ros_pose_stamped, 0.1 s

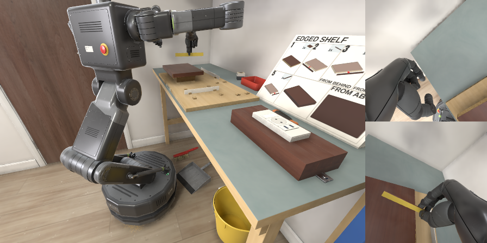R 461 -187 1013, 13 5 -99, 92 37 14, 0, tips 15 40 124, 25 51 125, 6 54 125, -10 43 56, -22 42 51. L 518 77 1042, -32 -27 -91, -68 -59 42, 18, tips 17 -24 107, 17 -70 108, 6 -43 74, -10 -40 66, -21 -39 60. Base. Camera -591 -699 1147, 76 42 -49, 47 -88 -3
right_pose: {position: {x: 0.4613, y: -0.1873, z: 1.0131}, orientation: {x: 0.560, y: 0.825, z: 0.058, w: 0.039}}
right_gripper: {position: 0.0000}
right_thumb: {thumb_x: 0.0151, thumb_y: 0.0396, thumb_z: 0.1241}
right_index: {index_x: 0.0246, index_y: 0.0509, index_z: 0.1255}
right_middle: {middle_x: 0.0059, middle_y: 0.0536, middle_z: 0.1252}
right_ring: {ring_x: -0.0099, ring_y: 0.0429, ring_z: 0.0560}
right_little: {little_x: -0.0220, little_y: 0.0420, little_z: 0.0508}
left_pose: {position: {x: 0.5185, y: 0.0775, z: 1.0424}, orientation: {x: 0.888, y: -0.405, z: -0.092, w: 0.197}}
left_gripper: {position: 0.0175}
left_thumb: {thumb_x: 0.0171, thumb_y: -0.0241, thumb_z: 0.1068}
left_index: {index_x: 0.0169, index_y: -0.0697, index_z: 0.1079}
left_middle: {middle_x: 0.0060, middle_y: -0.0434, middle_z: 0.0744}
left_ring: {ring_x: -0.0098, ring_y: -0.0402, ring_z: 0.0664}
left_little: {little_x: -0.0212, little_y: -0.0394, little_z: 0.0599}
base: {forward: 0.0000, left: 0.0000, turn_left: 0.000}

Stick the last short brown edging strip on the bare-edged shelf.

right_pose: {position: {x: 0.4614, y: -0.1874, z: 1.0131}, orientation: {x: 0.560, y: 0.825, z: 0.058, w: 0.039}}
right_thumb: {thumb_x: 0.0179, thumb_y: 0.0508, thumb_z: 0.1201}
right_index: {index_x: 0.0225, index_y: 0.0452, index_z: 0.1231}
right_middle: {middle_x: 0.0057, middle_y: 0.0494, middle_z: 0.1235}
right_ring: {ring_x: -0.0100, ring_y: 0.0431, ring_z: 0.0560}
right_little: {little_x: -0.0217, little_y: 0.0420, little_z: 0.0507}
left_pose: {position: {x: 0.5185, y: 0.0773, z: 1.0425}, orientation: {x: 0.888, y: -0.405, z: -0.092, w: 0.197}}
left_thumb: {thumb_x: 0.0171, thumb_y: -0.0239, thumb_z: 0.1068}
left_index: {index_x: 0.0174, index_y: -0.0699, index_z: 0.1079}
left_middle: {middle_x: 0.0060, middle_y: -0.0435, middle_z: 0.0746}
left_ring: {ring_x: -0.0098, ring_y: -0.0402, ring_z: 0.0665}
left_little: {little_x: -0.0210, little_y: -0.0394, little_z: 0.0600}
base: {forward: -0.0006, left: -0.0039, turn_left: 0.023}
